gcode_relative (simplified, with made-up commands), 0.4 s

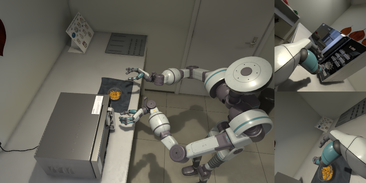R 646 -535 211, 98 9 -17, 9 -100 0, 89, tips 33 25 153, 30 96 155, 6 172 141. L 758 -226 93, 96 -25 -14, -26 -96 -9, 31, tips 22 -32 153, 34 -82 154, 9 -85 155. Base. Camera 858 754 1439, -15 -66 -73, -98 20 2

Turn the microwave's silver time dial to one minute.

T1 G91 G1 X0.0 Y0.0 Z0.0 A0.0 B0.0 C0.0 S88.7
T2 G91 G1 X-23.6 Y7.3 Z0.8 A0.0 B0.0 C0.0 S29.8
T2 M100 (thumb) -0.9 -0.7 0.0
